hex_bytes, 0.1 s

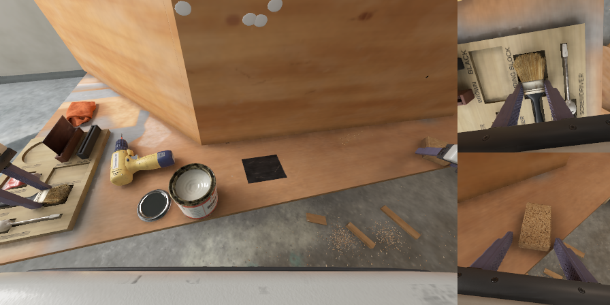R 744 435 324, 43 67 61, 82 0 -58, 86. L -550 424 176, 0 100 0, 20 0 -98, 45. Base. Head 0 51. Camera 1365, 0 78 62, 100 0 0

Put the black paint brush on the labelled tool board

800800800800800800A307FF7FF80480080080088F800800800800800
